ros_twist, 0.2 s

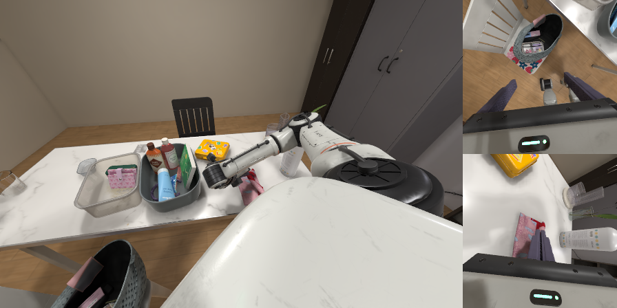R 357 -495 807, 4 -78 -63, -52 -55 65, 2. L 420 170 1043, 0 0 -100, 0 -100 0, 128. Camera 121 -69 1312, 46 -62 -63, -80 -59 0

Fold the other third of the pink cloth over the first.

right_twist: {linear: {x: 0.073, y: 0.077, z: -0.118}, angular: {x: 0.38, y: -0.34, z: -0.02}}
right_gripper: {position: 0.000}
left_twist: {linear: {x: 0.000, y: 0.000, z: 0.000}, angular: {x: 0.00, y: 0.00, z: 0.00}}
left_gripper: {position: 0.128}
